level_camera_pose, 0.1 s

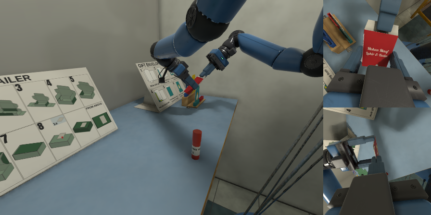R 200 109 722, -68 72 -15, 70 70 15, 0. L 144 150 712, 70 70 15, 21 0 -98, 69. Base. Camera 321, -1 35 94, 100 2 0
R550527430432572485570570515000 L536538428570570515521500402069 B500500500

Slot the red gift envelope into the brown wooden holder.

R550527430432572486570570515000 L536537428570570515521500402085
